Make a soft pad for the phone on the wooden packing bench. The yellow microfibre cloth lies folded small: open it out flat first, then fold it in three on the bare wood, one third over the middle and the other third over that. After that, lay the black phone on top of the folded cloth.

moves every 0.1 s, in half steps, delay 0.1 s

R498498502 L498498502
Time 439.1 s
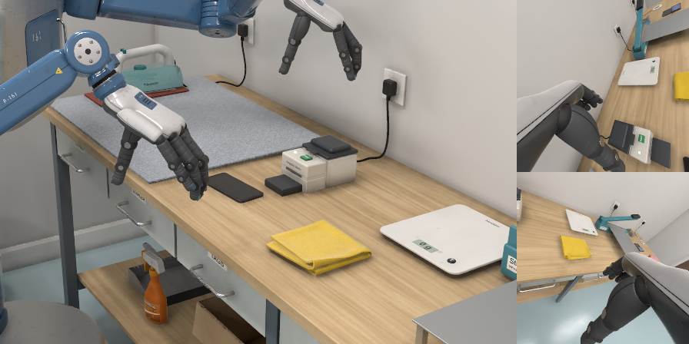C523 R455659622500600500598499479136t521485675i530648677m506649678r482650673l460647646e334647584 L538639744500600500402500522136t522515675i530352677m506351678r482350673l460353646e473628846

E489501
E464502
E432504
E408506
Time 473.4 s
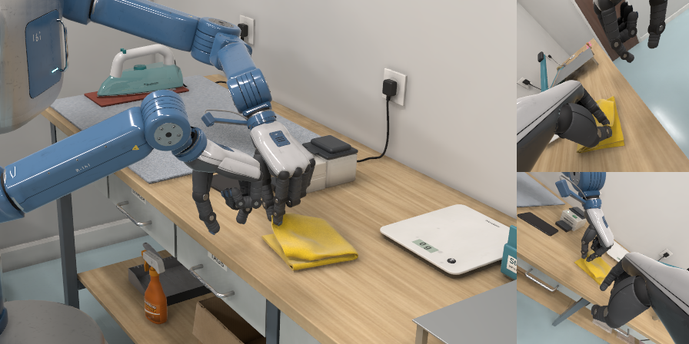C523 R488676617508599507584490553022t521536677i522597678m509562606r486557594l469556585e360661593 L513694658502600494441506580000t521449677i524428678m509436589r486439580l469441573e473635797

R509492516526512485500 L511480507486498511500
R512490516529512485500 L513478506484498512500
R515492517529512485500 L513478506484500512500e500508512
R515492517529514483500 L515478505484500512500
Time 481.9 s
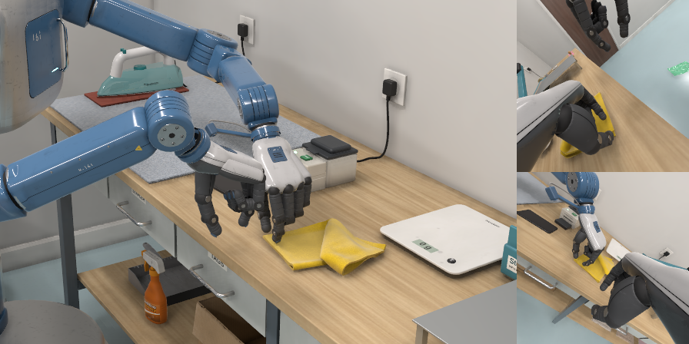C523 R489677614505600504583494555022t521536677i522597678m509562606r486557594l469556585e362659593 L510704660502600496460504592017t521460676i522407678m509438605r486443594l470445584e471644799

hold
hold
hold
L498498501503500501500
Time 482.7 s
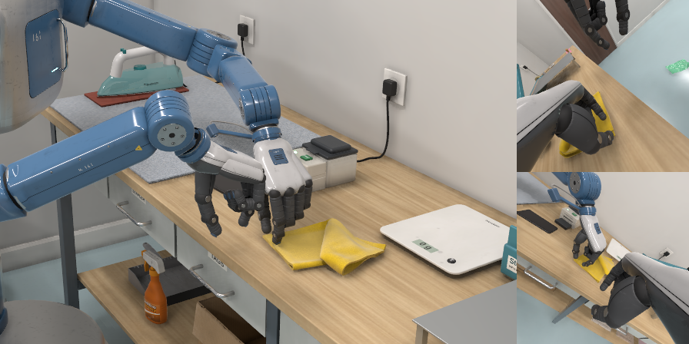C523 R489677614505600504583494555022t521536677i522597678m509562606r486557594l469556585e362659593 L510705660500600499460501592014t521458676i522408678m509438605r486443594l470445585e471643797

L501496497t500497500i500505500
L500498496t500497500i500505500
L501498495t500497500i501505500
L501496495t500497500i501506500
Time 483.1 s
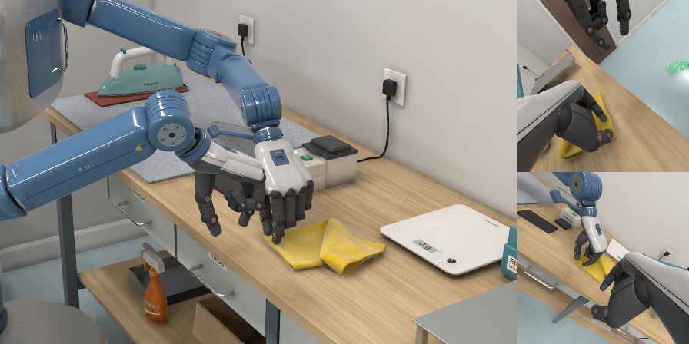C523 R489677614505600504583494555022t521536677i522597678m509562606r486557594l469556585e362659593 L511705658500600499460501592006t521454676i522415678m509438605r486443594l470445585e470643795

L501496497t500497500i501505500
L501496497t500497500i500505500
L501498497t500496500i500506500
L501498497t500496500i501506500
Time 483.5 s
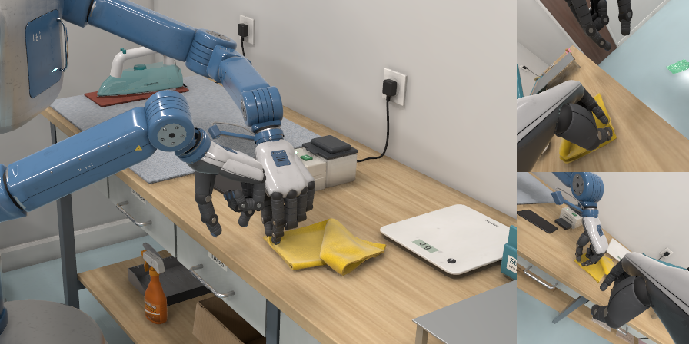C523 R489677614505600504583494555022t521536677i522597678m509562606r486557594l469556585e362659593 L511705657500600499460501592000t522451676i523420679m509438605r486443594l470445585e470643794

L501498497t500496500i501506499
Lt500496500i501507499
Lt500495500
Lt500494500i501506499
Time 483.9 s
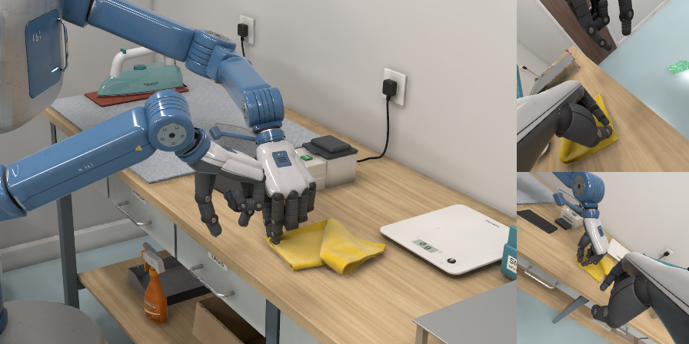C523 R489677614505600504583494555022t521536677i522597678m509562606r486557594l469556585e362659593 L512705656500600499460501592000t522448677i523425679m509438605r486443594l470445585e470642792

L497496502t500493498i501507498
L497492502t501481494i503520493m500500497r500500497l500499497
L498486501t502470488i505530487m500500495r500500496l501500496
L500478500t503466486i506533485r500500496l501499496
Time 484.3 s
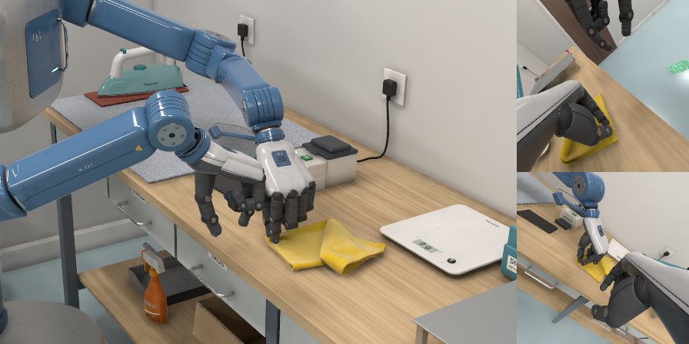C523 R489677614505600504583494555022t521536677i522597678m509562606r486557594l469556585e362659593 L511704656500600499460501592000t522448678i524427678m509438603r486443592l470444583e470642793

L500474500m500500495r500500496l501499496
L498482501m500500496r500500496
Lm500500496r500499496l501499497
Lm500500496r500499496l500499497
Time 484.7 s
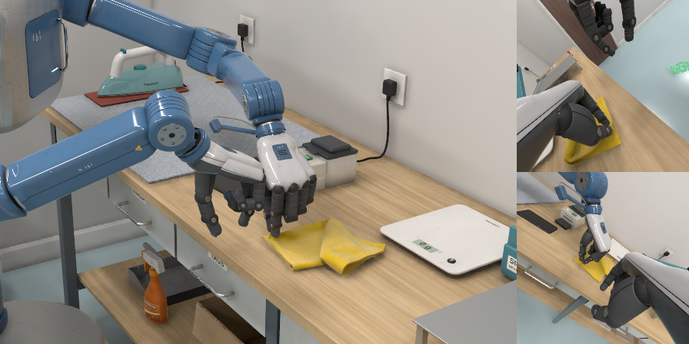C523 R489677614505600504583494555022t521536677i522597678m509562606r486557594l469556585e362659593 L512701656500600499460501592000t522447677i524427678m509438597r486443587l470443578e470641792

Lm500500496r500499496l500499497
Lm501500496r500499496l500499497
Lm501499496l500499497
Lr499498498
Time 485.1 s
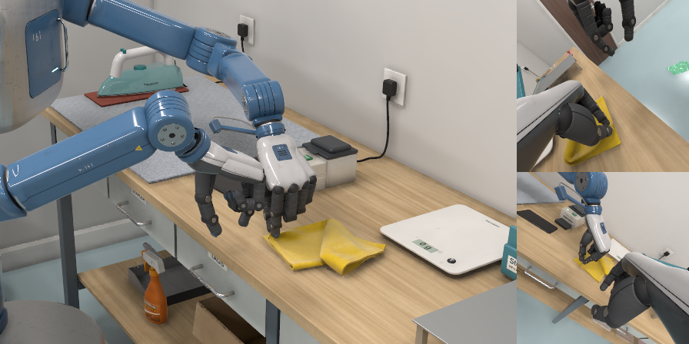C523 R489677614505600504583494555022t521536677i522597678m509562606r486557594l469556585e362659593 L512701656500600499460501592000t522447677i524427678m509438592r486442582l469441574e470641792

Lm500498498r499498498
hold
Lr500498499
hold
R499498505 L501490502498500501500
R501500509 L508478502494498501500
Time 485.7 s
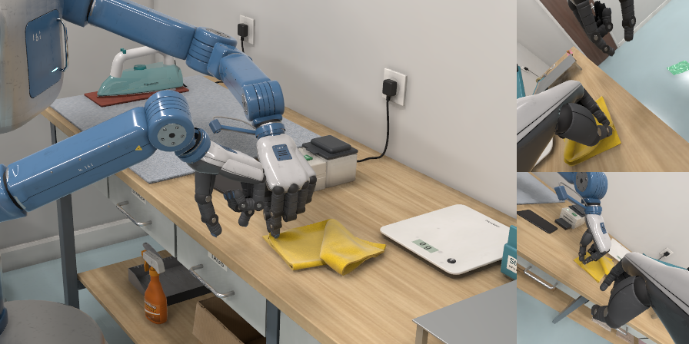C523 R489677614505600504583494555022t521536677i522597678m509562606r486557594l469556585e362659593 L512701656500600499460501592000t522447677i524427678m510436589r486439580l469441572e470641792

R504502519 L520464502488494503500
R510504529 L532454502483492503500e503494510
R512504537 L542450501477488504500
R513502539 L551454500471486506500
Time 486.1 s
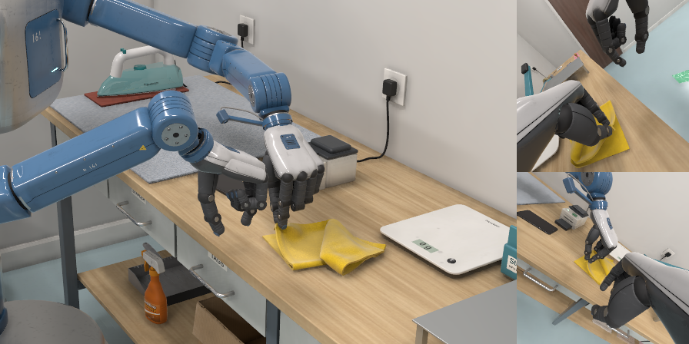C523 R491678619505600504583494555022t521536677i522597678m509562606r486557594l469556585e364660594 L518692655498599488455510589000t522447677i524427678m510436589r486439580l469441572e471640796

R513502541 L557462502467484508500
R516504546 L561464501465484507500
R518506550 L561468501466484506500
R520508553 L557476502468484505500
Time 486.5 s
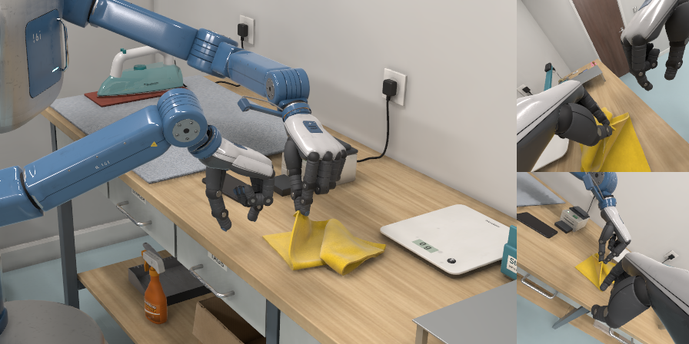C523 R494679626505600504583494555022t521536677i522597678m509562606r486557594l469556585e367662596 L528686653496595469447524581000t522447677i524427678m510436589r486439580l469441572e471643799

R521516560500504500500 L549482501473486505500
R524522565498508501500 L541490499479490503500t503467487
R524526569498510501500 L532494500483492503500
R525528571497510502500 L528496500487492501500e495510484
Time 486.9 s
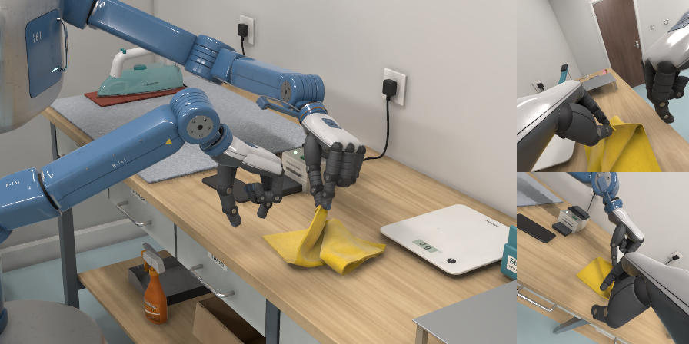C523 R499683638504600503585495552022t521536677i522597678m509562606r486557594l469556585e372665600 L538682652495588453439534572000t522447677i524427678m510436589r486439580l469441572e469648800

R525528571497510502500 L526500501487492501500e495508487
R527528570498510501500 L526500501487494501500
R526530568498510501500 L526502501487494501500
R524532569498510501500 L525502499488494500500
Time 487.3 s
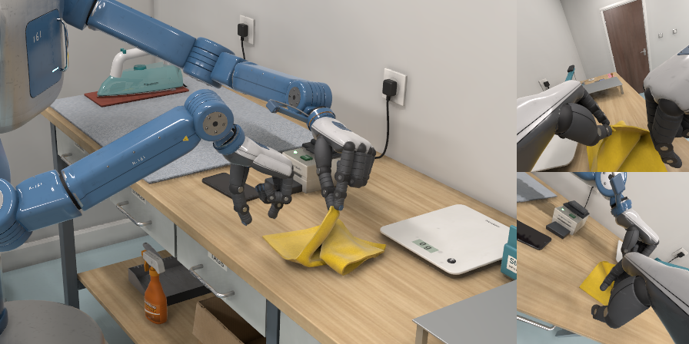C523 R505690652502600502589498546022t521536677i522597678m509562606r486557594l469556585e379670606 L544683651496584446436539566000t522447677i524427678m510436589r486439580l469441572e468650798

R523526563498510501500 L522502498489494502500
R518520550498508501500 L516498500491494501500
R509512532 L511498503
L502498503497498499500
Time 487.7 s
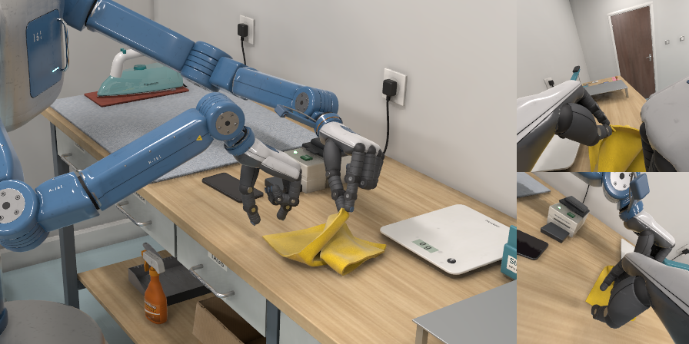C523 R509695663500600501592500540022t521536677i522597678m509562606r486557594l469556585e386674613 L549683650497580440433543561000t521447677i524427678m510436589r486439580l469441572e467652796

R498498504499500498500
R498496501
L497496502
hold
hold
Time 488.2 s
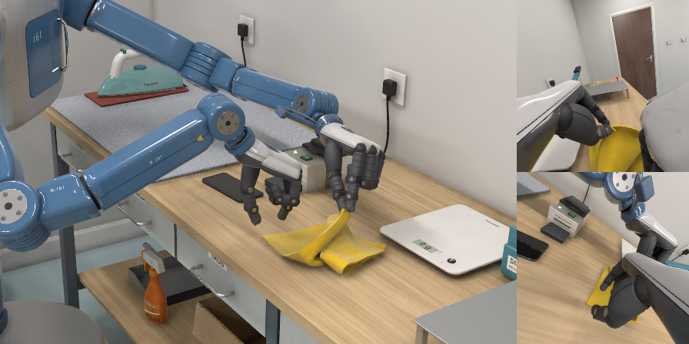C523 R509696664500600500592500540022t521536677i522597678m509562606r486557594l469556585e386675614 L550683650497580440433543560000t521446677i524427678m510436589r486439580l469441572e467652796

L495494503
hold
hold
hold
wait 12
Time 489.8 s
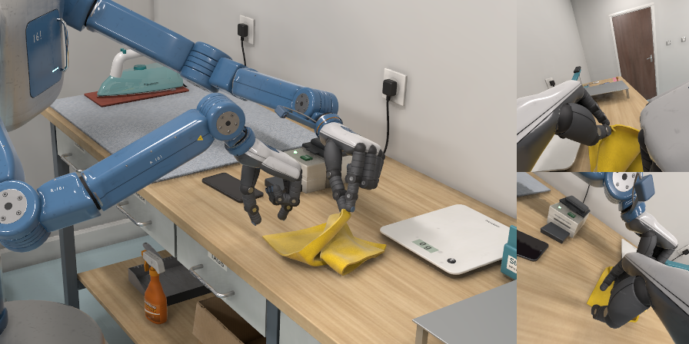C523 R509696664500600500592500540022t521536677i522597678m509562606r486557594l469556585e386675614 L550683650497580440433543560000t520445677i524428678m510436589r486439580l469441572e467652796

hold
Lt505470488
Lt506470488i505529486
hold
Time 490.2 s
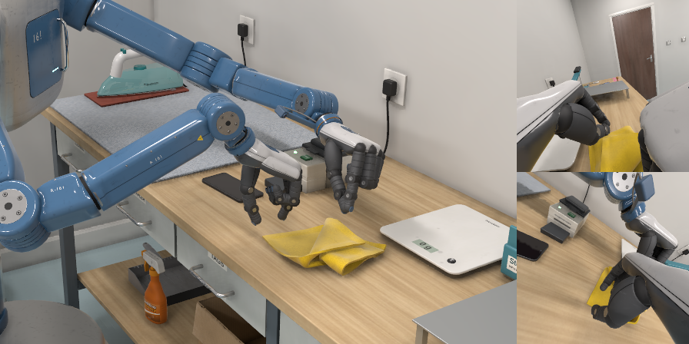C523 R509696664500600500592500540022t521536677i522597678m509562606r486557594l469556585e386675614 L550683650497580440433543560000t518443676i525431677m510436589r486439580l469441572e467652796

Lt504493498i500505498
Li500503499m500501504r500502503l501501503
Lt506475491i504521490m500501505r500502504l501502504
Li505523490m500500499r499499499l500500499
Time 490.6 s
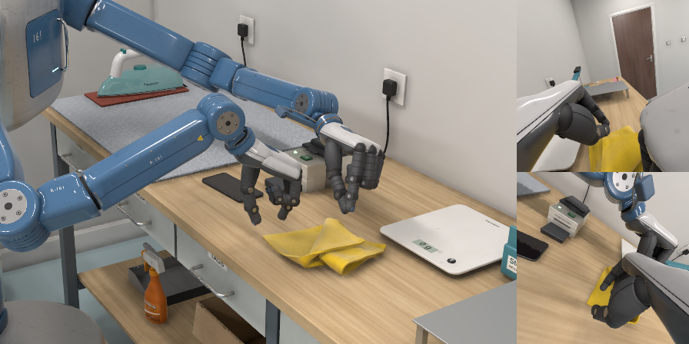C523 R509696664500600500592500540022t521536677i522597678m509562606r486557594l469556585e386675614 L550683650497580440433543560000t518443676i524428678m510437591r486440582l469442574e467652796

Lt505483494i503515494r500499496l500499497
R499498503t500499500i500501500 Lt504489496i502509496r500499498l500499498
R502506503500504500500t500495500i500505500 Lt504496497i502503498m500501502r500501502l501501502
R508518505500508500500 Lt503509499i499489500m499502510r500504505l501503507
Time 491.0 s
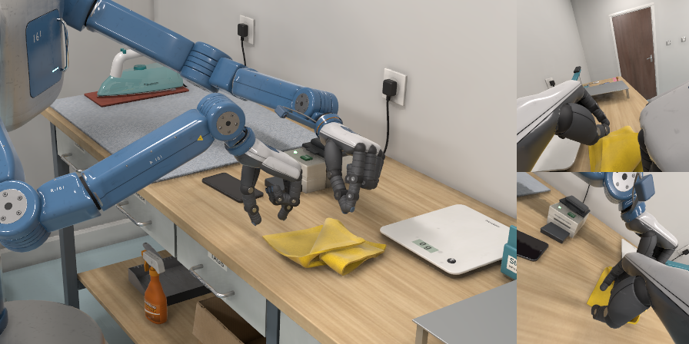C523 R509696664500600500592500540023t521535677i522598678m509562606r486557594l469556585e386675614 L550683650497580440433543560000t518442676i524428678m510436589r486439580l469441573e467652796

R510532506499510498500t500497500 Lt502519501i497479501m499500511r500503511l500502506
R510536506499510498500 Li497480501m500501506l501501508
R505532504 Lt500510501m500500503r500500506
R499522503 Lm500500503r500500503l501501504
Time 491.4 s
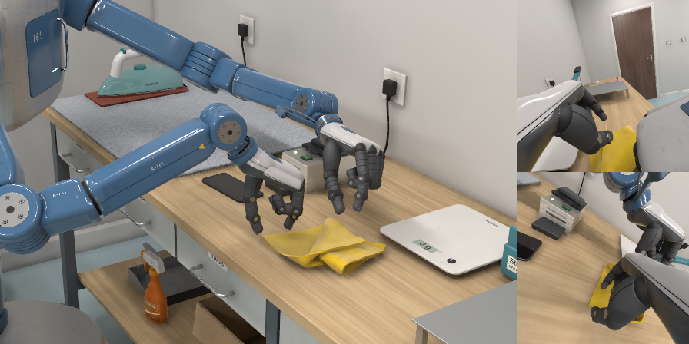C523 R512703664500600500594500534029t521532676i522602678m509562606r486557594l469556585e386677616 L550683650497580440433543560016t520460676i522408678m509438600r486443591l469444582e467652796

Lt501500500m500500503r500500502
Lm500500503
Lm500500503
Lt500499500
R499498503
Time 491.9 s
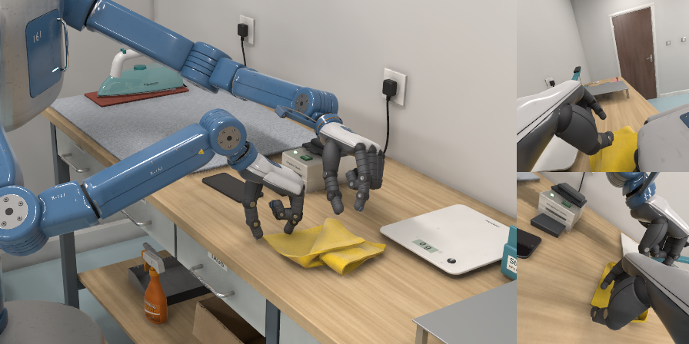C523 R512705664501600500594499533029t521531676i522602678m509562606r486557594l469556585e385678617 L550683650497580440433543560018t521461676i522405678m509438605r486443594l470445584e467652796

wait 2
R498500504
R498502504
R498504504
R498504501
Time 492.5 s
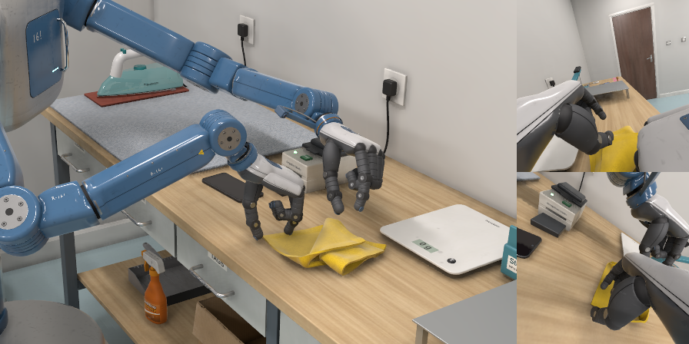C523 R512705664501600500594499533029t521531676i522602678m509562606r486557594l469556585e385679617 L550683650497580440433543560017t521460676i522405678m509438605r486443594l470445584e467652796

R498504501
R498506501t500502500
R499504503t500505500i499496500
R502504503t500505500
